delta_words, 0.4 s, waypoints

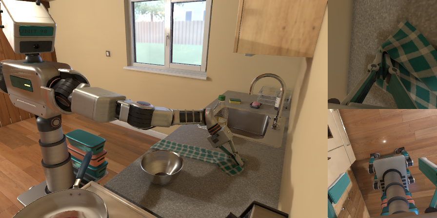R -844 356 710, 0 100 0, -84 0 54, 144. L 358 564 789, 58 72 -38, -61 69 39, 2. Camera 1499, 0 35 94, 100 -1 0

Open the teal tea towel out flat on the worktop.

R right 0 tipaway 0 open 1 L right 54 down 2 near 33 tipnear 5 tipright 8 close 1
